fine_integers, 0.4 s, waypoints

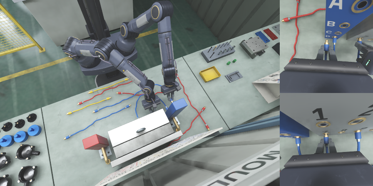R 627 136 68, 49 0 -87, 0 -100 0, 15. L 597 283 107, 50 0 -87, 0 -100 0, 15. Base. Camera 821 -54 1019, -35 16 -92, 39 92 1
62737,13620,6837,30367,-72,7960,1526,59681,28282,10708,30327,50,8137,1518,0,0,0

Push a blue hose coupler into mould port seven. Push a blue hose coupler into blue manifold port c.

64484,13555,6848,30328,-258,8092,37,59700,28269,10702,30355,215,8147,26,6,5,0
